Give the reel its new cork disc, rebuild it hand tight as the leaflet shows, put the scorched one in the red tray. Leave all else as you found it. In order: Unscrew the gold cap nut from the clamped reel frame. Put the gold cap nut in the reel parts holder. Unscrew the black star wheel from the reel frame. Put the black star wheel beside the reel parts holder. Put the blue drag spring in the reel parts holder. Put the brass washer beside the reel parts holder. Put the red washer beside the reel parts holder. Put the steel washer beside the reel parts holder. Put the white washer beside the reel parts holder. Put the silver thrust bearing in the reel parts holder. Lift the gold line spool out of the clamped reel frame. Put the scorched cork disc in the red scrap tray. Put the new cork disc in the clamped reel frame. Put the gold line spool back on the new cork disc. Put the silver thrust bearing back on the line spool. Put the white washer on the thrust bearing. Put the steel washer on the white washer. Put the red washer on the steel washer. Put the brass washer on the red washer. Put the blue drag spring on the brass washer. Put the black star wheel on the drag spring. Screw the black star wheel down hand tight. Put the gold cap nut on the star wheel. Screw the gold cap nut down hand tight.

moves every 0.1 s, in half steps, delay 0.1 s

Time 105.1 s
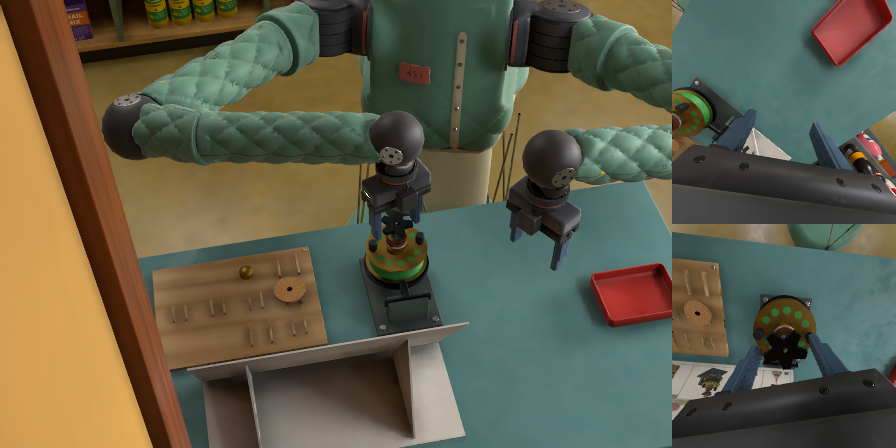C549 R509843545501600498598499522068e394811588 L567832521499600499569500428075e679809567

R499496501500606500500e500480506
R499496501500602500500e500480506
R497498503500604500500e500480506
R499496504499602499500e500480506
R499496504499604499500e500478506
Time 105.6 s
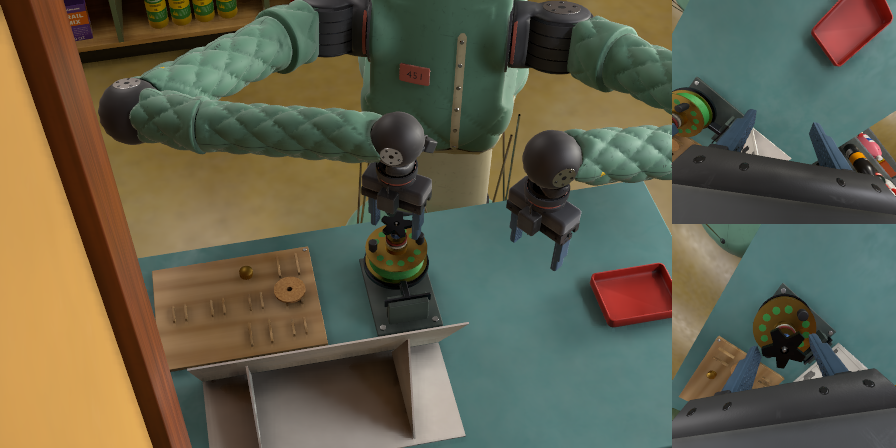C549 R509843546499600498578499437068e393804590 L567831521499600499569500428075e679808567

R499500504500604500500e503480506
R500496503500606500500e506476506
R499498501500604500500e506478506
R499496501500602500500e503476506
R499498504500602500500e506476506
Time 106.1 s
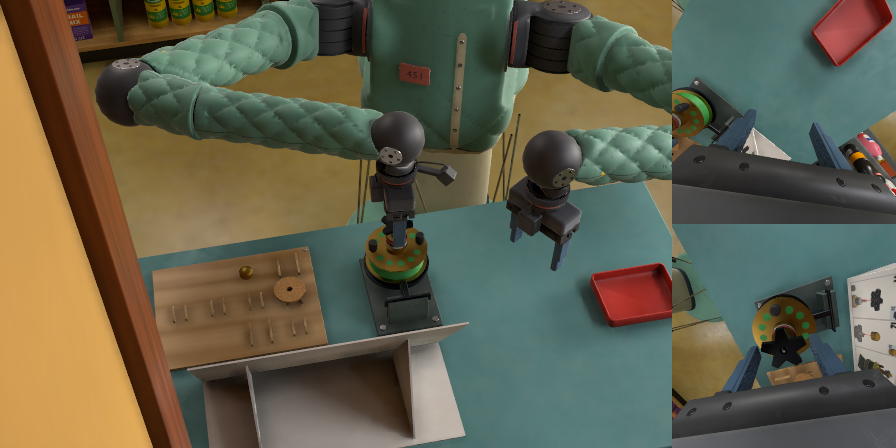C549 R510843546498600500490500401068e393795593 L567832521499600499569500428075e679809567

R500496503497604500500e506474506
R499496501499602501500e507474507
R499494501500604500500e507472507
R499498501500602500500e507474507
R499498501499604499500e509470508
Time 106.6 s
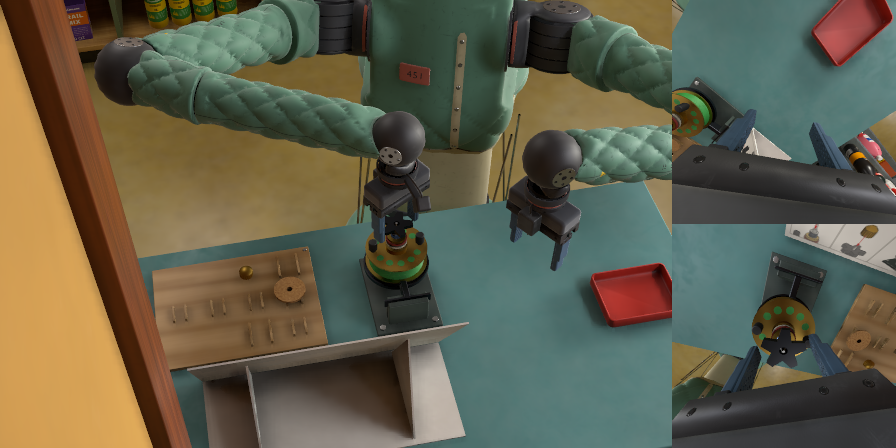C549 R511843546498600502411499454068e395786597 L567832521499600499569500428075e679808567

R499498504499602499500e509472508
R499496504500604500500e511470508
R499496501500606500500e514470508
R497496500500604500500e514470508
R496496502500604500500e514466508
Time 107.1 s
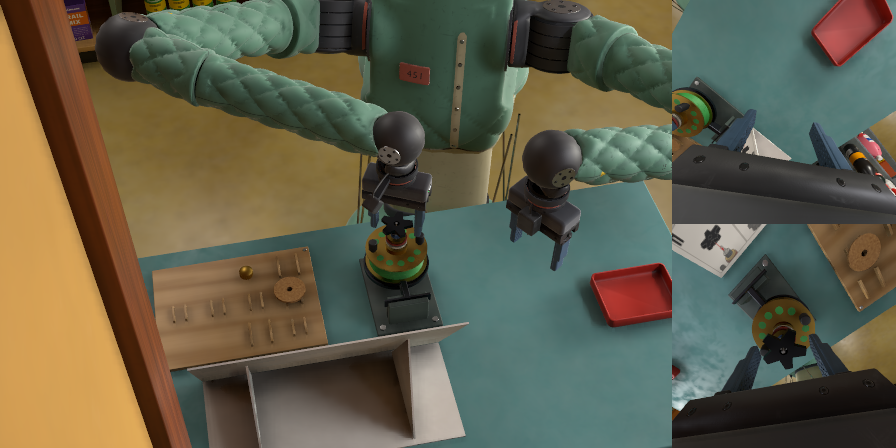C549 R510843545500600502413499549068e397775602 L567832521499600499569500428075e679809567

R497496503500598500500e517468508
R500496503500592500500e519470507
R499498501500578500500e517476505
R499498501500562500500
R497498503500542500500
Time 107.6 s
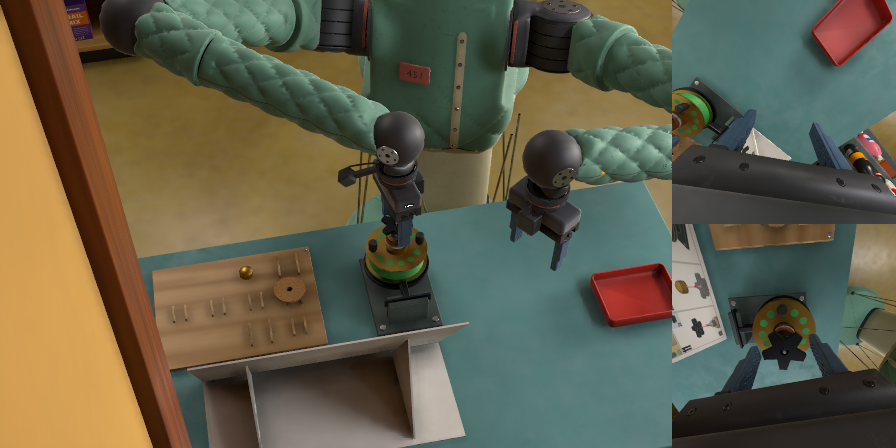C549 R510843544502600502479499598068e401766606 L567832521499600499569500428075e679809567

R497496503500524500500
R497496503500510500500
hold
R500498503
R500498503500500500460
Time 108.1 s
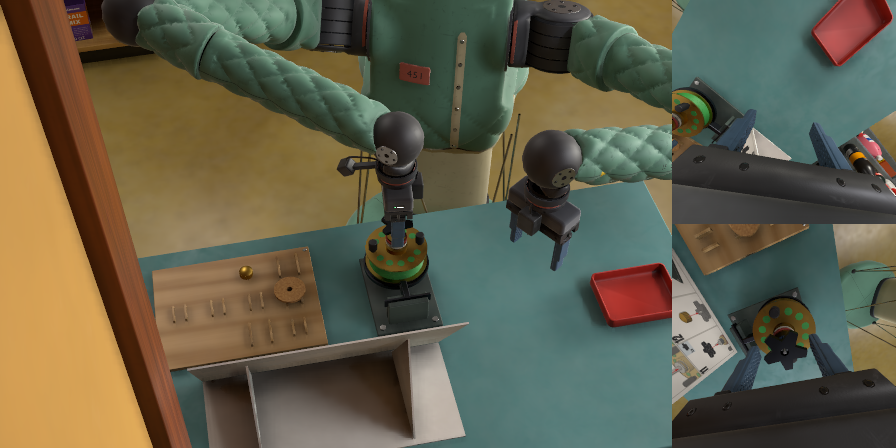C549 R509843544502600502495499600068e401764606 L567832521499600499569500428075e679809567

R499498501500500500460
R497498503499500499460
R499498501497500500460
R499498501499500501490
R499498501500500500490
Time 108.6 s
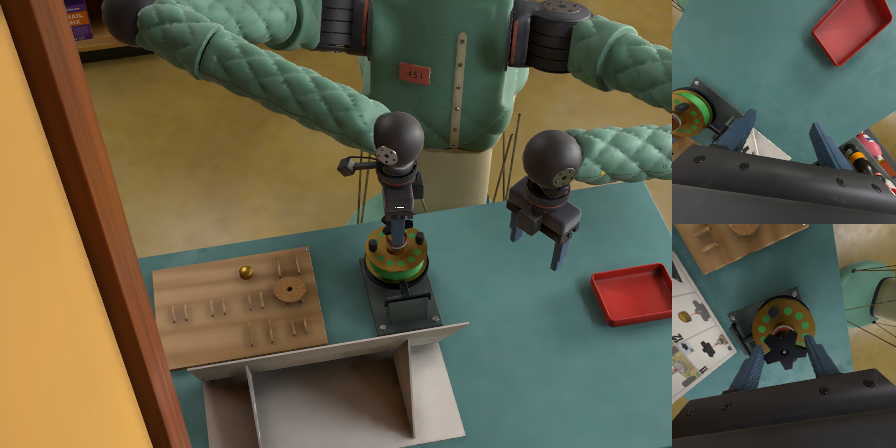C549 R509843545502600501495499600056e401764606 L567832521499600499569500428075e679809567

R499498501499500499490
hold
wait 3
R499496501500492500500
R499496501500484500500
R499498501499470499500
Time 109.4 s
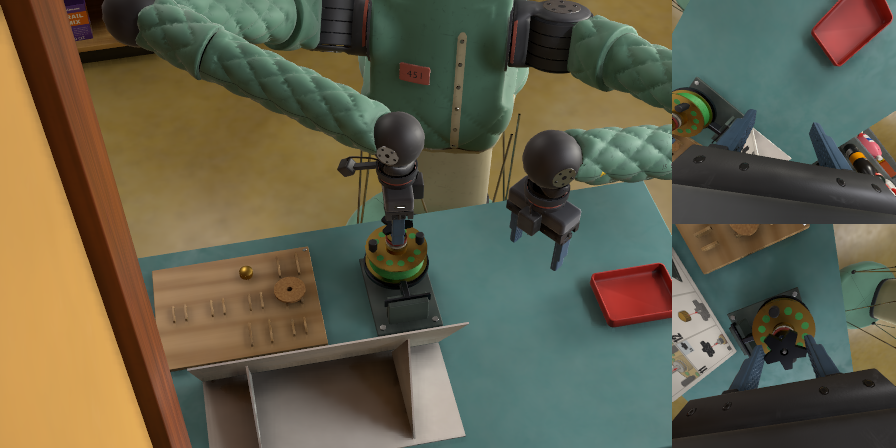C549 R509843544502600502491498600056e401765606 L567832521499600499569500428075e679809567

R499498501499454499500
R499498501500436500500
R500496503499422499500e492536479
R500496503499412499500
R500496503500404500500
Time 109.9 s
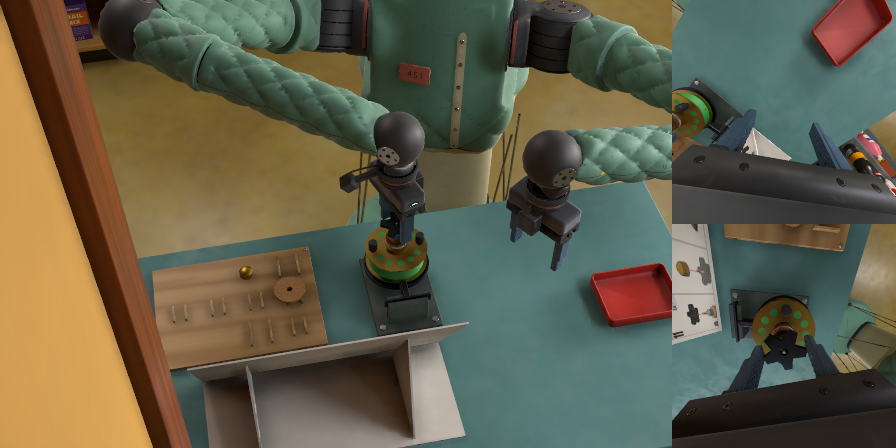C549 R510843545501600502432499574056e398773602 L567832521499600499569500428075e679809567

R499496504499400499500
R499496504499404499500e492542479
R497496503500404500500e494540480
R497496503500402500500e492544479
R496496504501402499500e494544480
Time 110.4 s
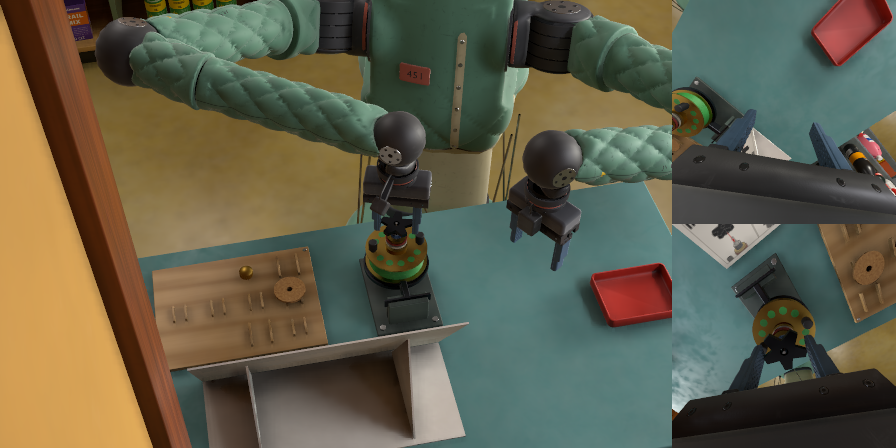C549 R511843545499600502400499498056e395783598 L567832521499600499569500428075e679808567

R496496504501402499500e494542480
R496496504500402500500e497542480
R496496504500402500500e497542480
R496496504501404499500e500542480
R496496504501402499500e501540482
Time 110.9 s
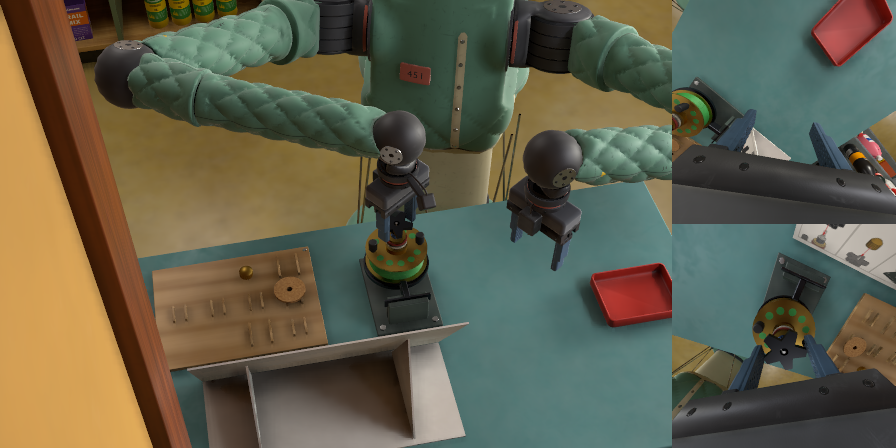C549 R511843546498600500450499413056e394792594 L567832521499600499569500428075e679808567

R496496504500402500500e502540483
R496498504501402501500e504540482
R496498504501400501500e504536482
R496498502501404501500e502534483
R496498502500404500500e504536484
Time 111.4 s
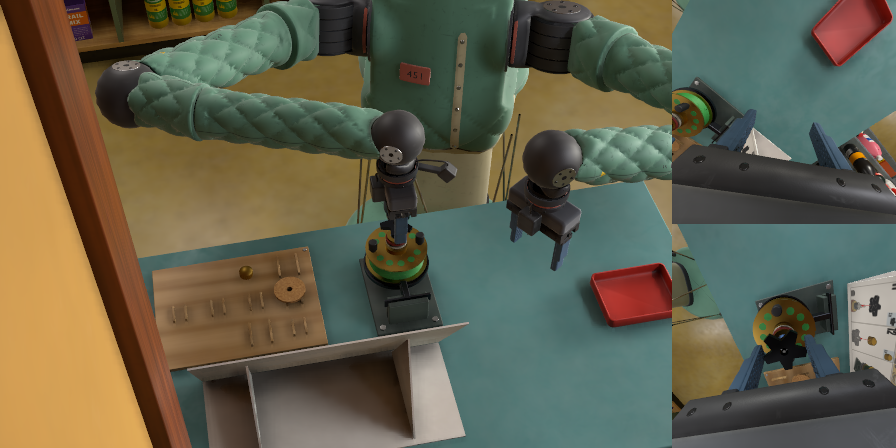C549 R510843546499600499541499409056e393801591 L567831521499600499569500428075e679808567

R496500502499404501500e504536484
R496498502499402501500e507534484
R496498502501402501500e507534484
R496498502500402500500e505534486
R497498503499402501500e505532486
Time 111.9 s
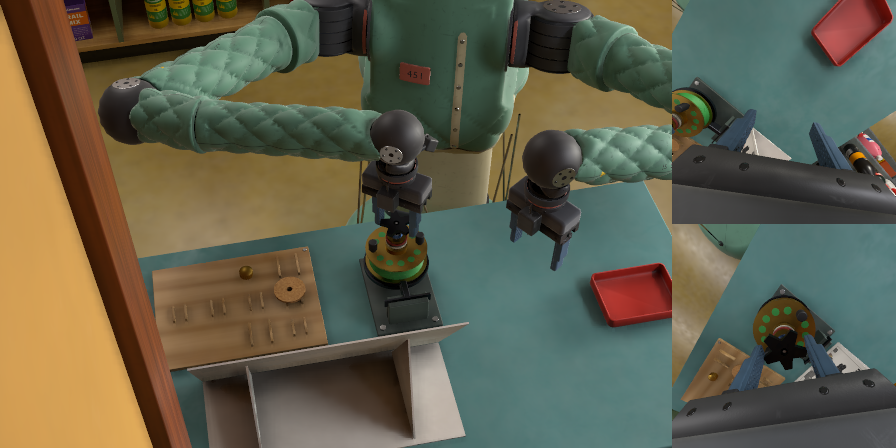C549 R509843546501600498595499469056e393809589 L567832521499600499569500428075e678808567

R497498503499400501500e508532486
R499498501500402500500e507532487
R499496501500406500500e507530487
R497494503499416501500e505526489
R497494503499430501500e507524490
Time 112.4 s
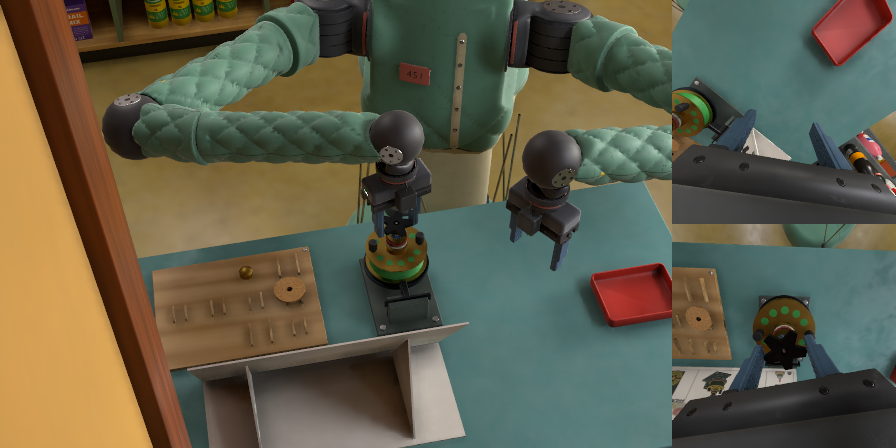C549 R509842545502600499578499562056e394815586 L567832521499600499569500428075e679808567

R499496501500446500500e505518491
R501496501500464500500
R500494503500480500500
R499498504500490500500
hold
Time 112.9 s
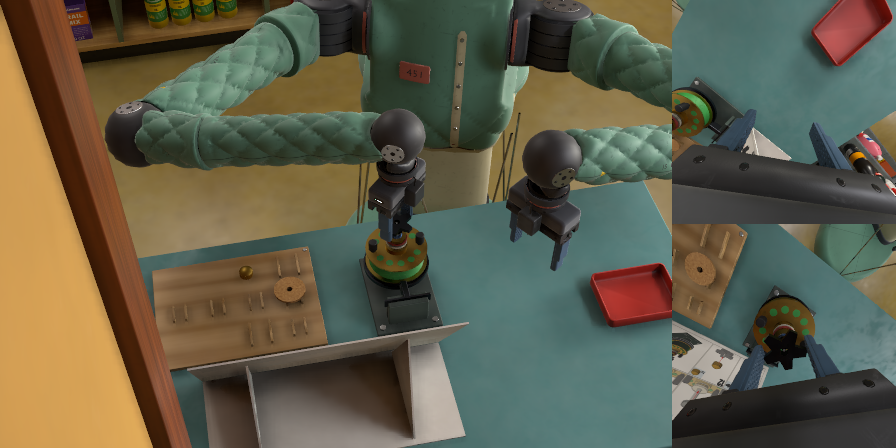C549 R509842545502600500555499583056e395817586 L567832521499600499569500428075e679808567

R499496501
R499496501
hold
R499492504
R499484504
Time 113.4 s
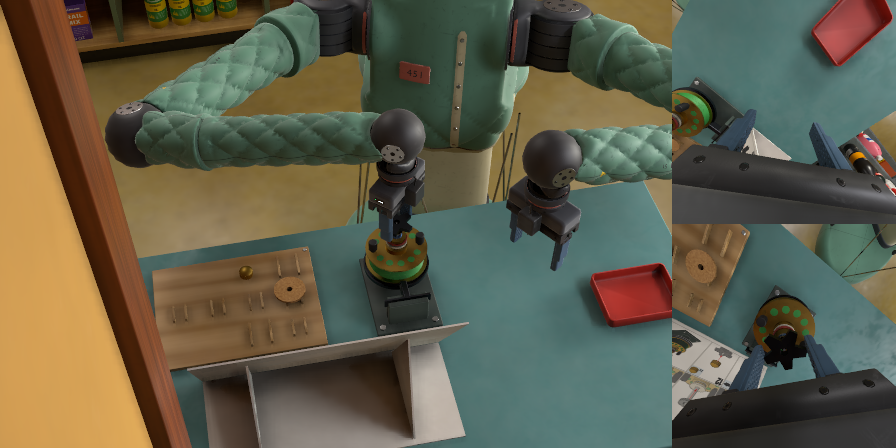C549 R509842545502600500555499583056e395817585 L567832521499600499569500428075e679808567

R497472503
R494462503
R480464503500506500500
R462472505500512500500
R445484508500516500500
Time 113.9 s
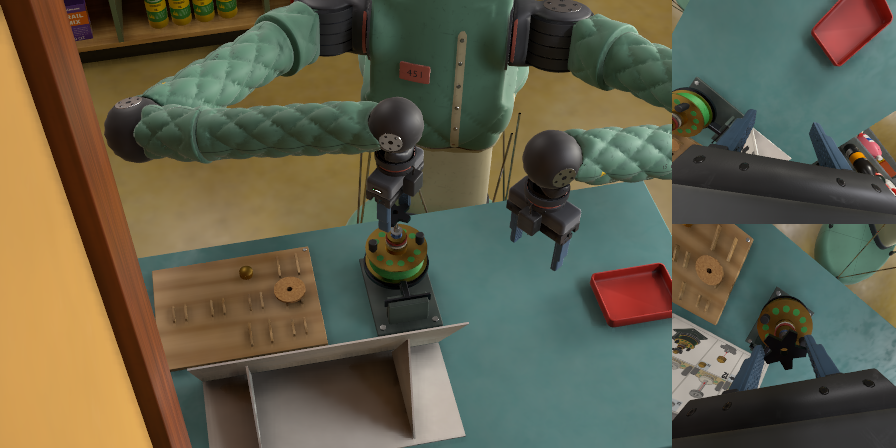C549 R506835545502600500558499582056e392814588 L567832521499600499569500428075e679808567

R438496510500518500500e456508538
R435502510500520500500e456510541
R437500508500520500500e457514539
R435498510500518500500e456514541
R434500511500518500500e457514542
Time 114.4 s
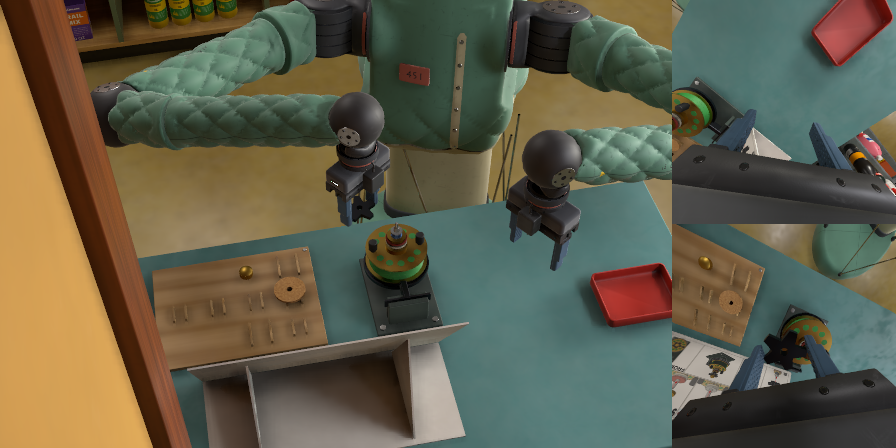C549 R489834547502600499571499570056e380815600 L567832521499600499569500428075e679808567

R432502510500520500500e458514543
R434502511500520500500
R435502510500520500500
R437504508500520500500
R439512508501522501500
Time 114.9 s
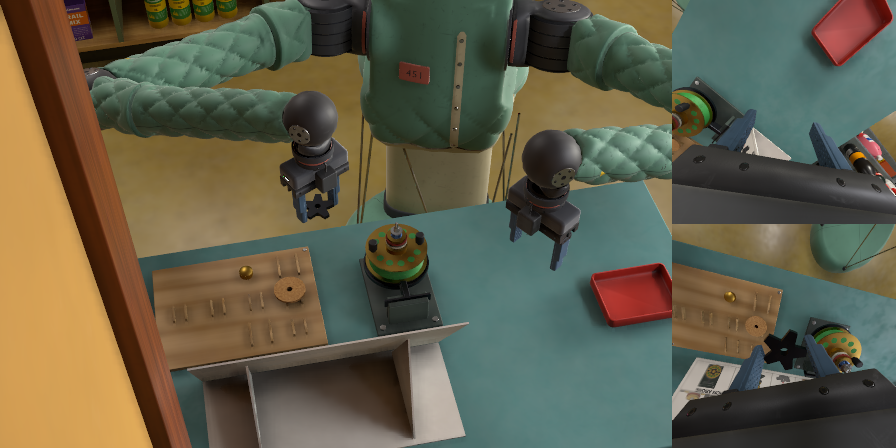C549 R471836550502600499583499555056e368818614 L567832521499600499569500428075e679808567

R445522508500522500500
R456536508499522501500e475520534
R470548508499520501500e481522526
R483556506500518500500e488528516
R493560504500518500500e492530509
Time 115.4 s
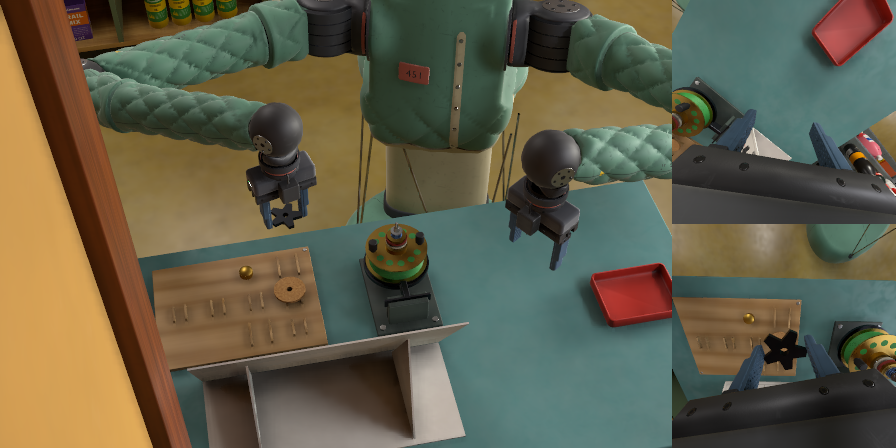C549 R458847552502600498593499536056e361823624 L566831521499600499569500428075e679808567

R496560504500516500500e494528506
R500560506500514500500
R502558504500514500500
R500558503500514500500
R500550503500512500500
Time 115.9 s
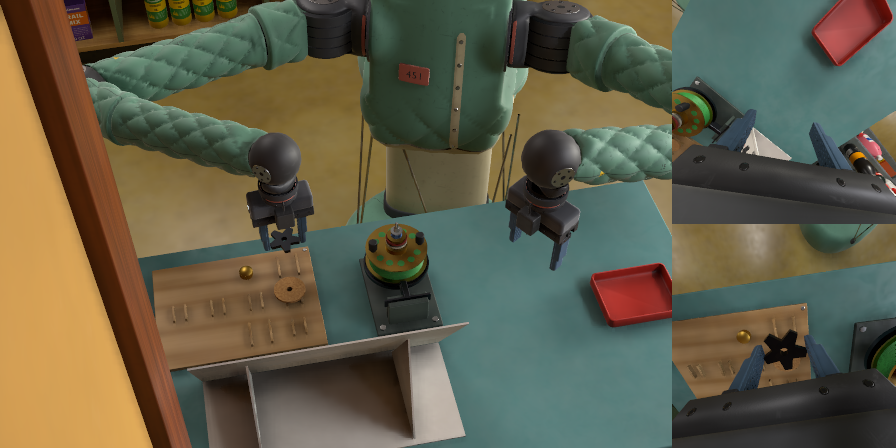C549 R458865552501600499598499522056e359831626 L566831521499600499569500428075e679809567

R503540503500510500500
R501526501
R500512503500502500500
R500504503499502499500
hold
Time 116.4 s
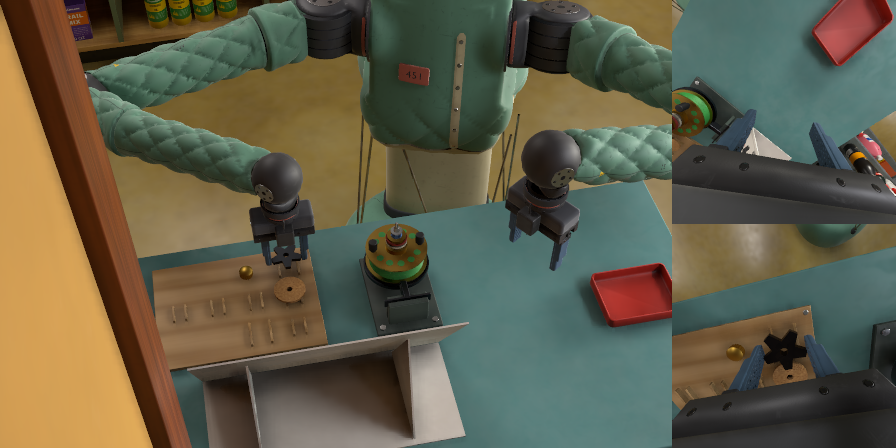C549 R458872553501600498599499517056e358834627 L566832521499600499569500428075e679809567

hold
hold
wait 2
R503498500
hold
hold
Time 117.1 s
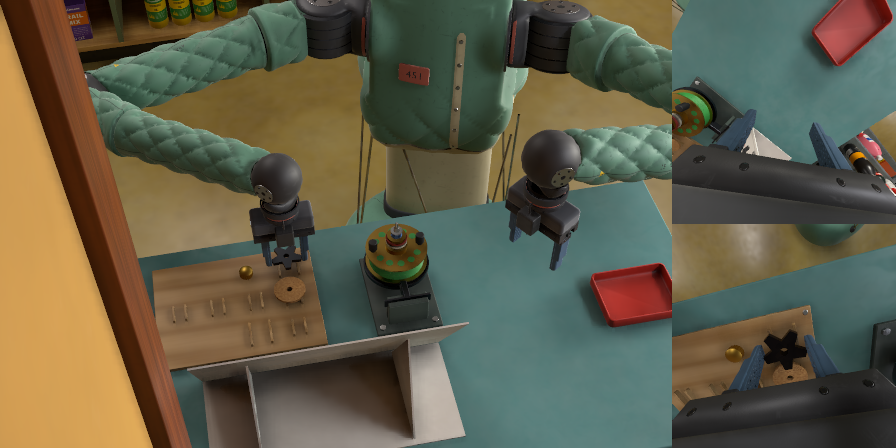C549 R458872552502600498599499517056e358834627 L566832521499600499569500428075e679809567

R501496501
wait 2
R503502503
R503506503
R501510501
R499510501
R499510501
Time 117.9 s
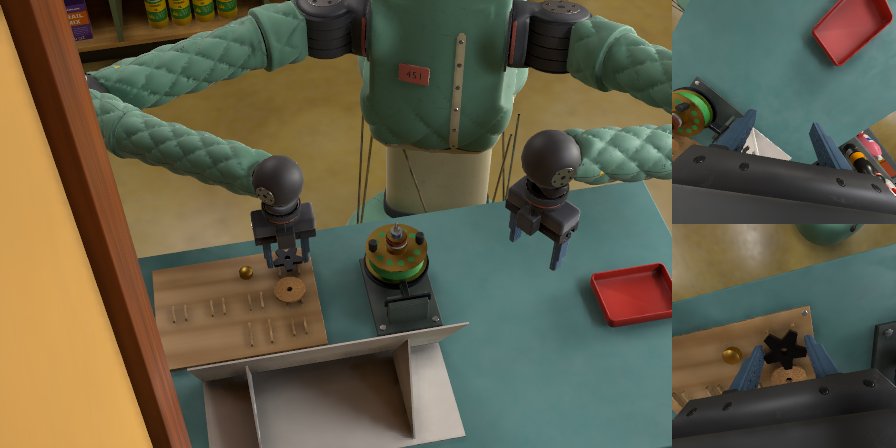C549 R458874552502600498599499517056e358835627 L566832521499600499569500428075e679809567

R501506501
R501504501
hold
R499500501
hold
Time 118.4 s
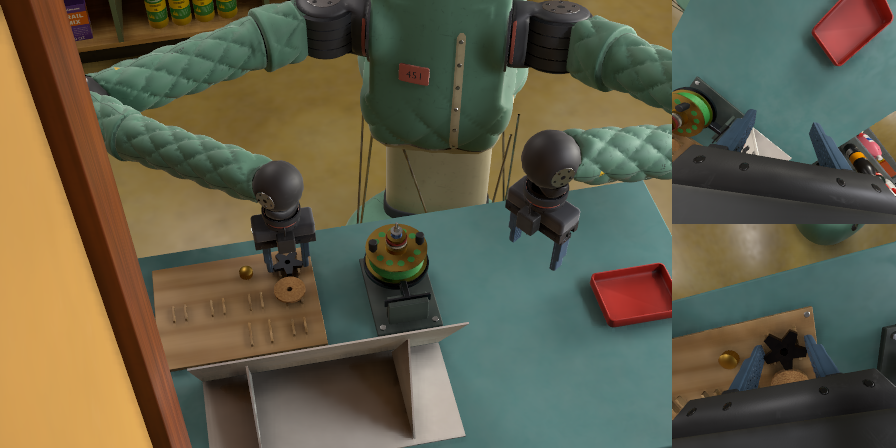C549 R458876552502600498599499517056e358836627 L566832521499600499569500428075e679809567

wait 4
R501498501
hold
R501498501
hold
hold
hold
R501496501499500501514
R501496501499500501512
R500496503500500500500
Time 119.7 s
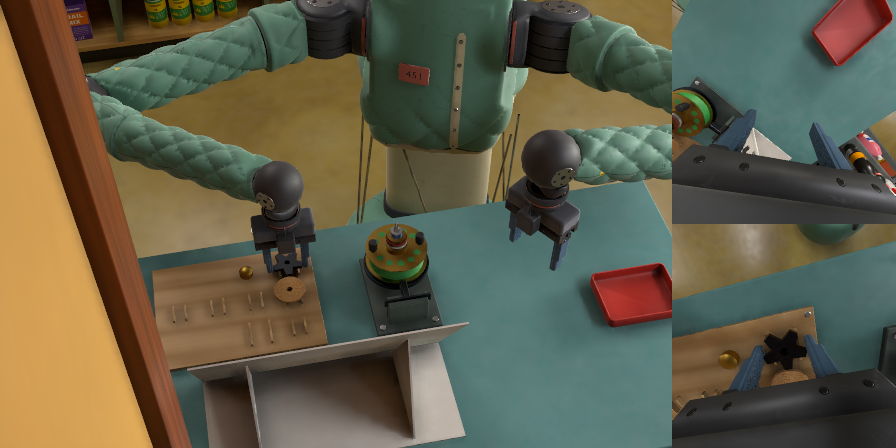C549 R458876552501600498599499517059e358836626 L566832521499600499569500428075e679809567

R500496503
hold
hold
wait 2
R501490501500502500500
R501478501e505488491
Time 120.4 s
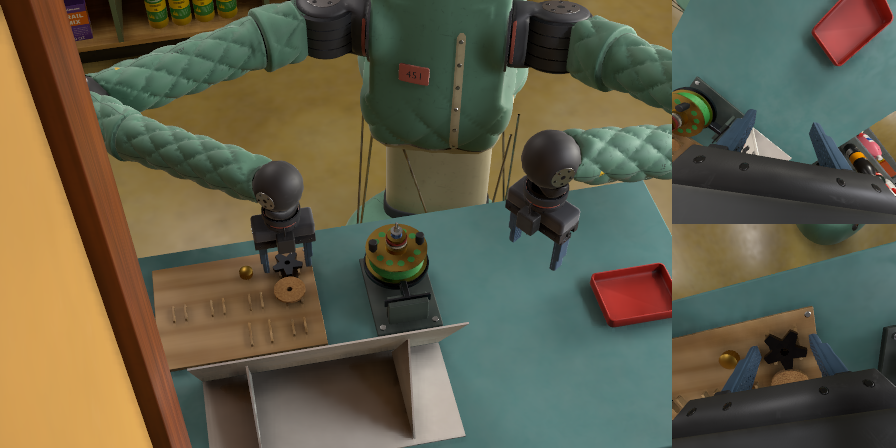C549 R458876552501600498599499516068e358836626 L566832521499600499569500428075e679809567

R501460501500504500500
R504442501500506500500
R508430500500510500500
R513422498500514500495
R527424498500520500500
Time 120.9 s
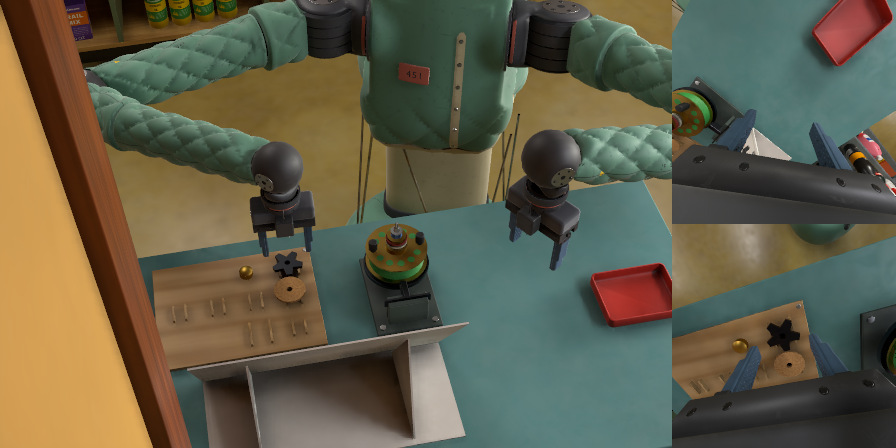C549 R459860552501600498600499508068e360829624 L566832521500600499569500428075e679809567

R541430501500524500491e529464458
R549436498500528500500e534460453
R554438496500530500495
R556440496500532500500
R558442497500532500495
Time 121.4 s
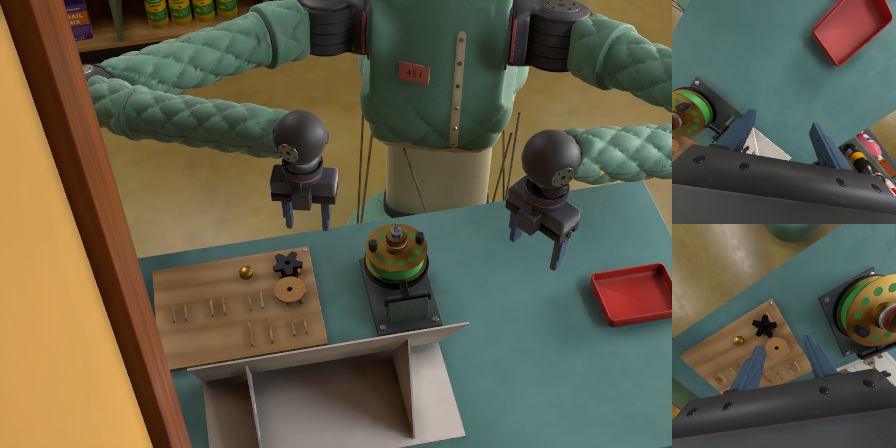C549 R473843551501600498598499481054e369818613 L566832521499600499569500428075e679808567

R562448496500530500500
R565458496500530500496e550466451
R571466493500530500500e554466449
R572476491500528500495e554474449
R576484490500528500500e557478446
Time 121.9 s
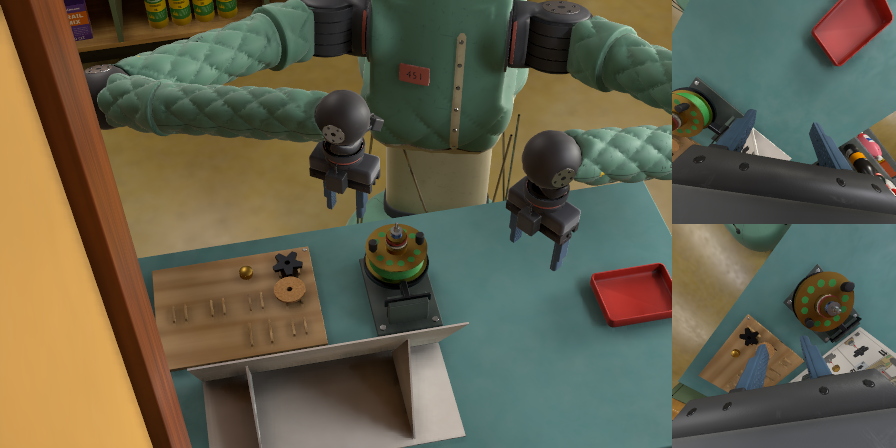C549 R491833549500600498589500454040e382807600 L567831521499600499569500428075e679809567

R576492490499526499496e558482448
R575504491499524499500
R564518494500522500500
R537536496500514500500
R511548500
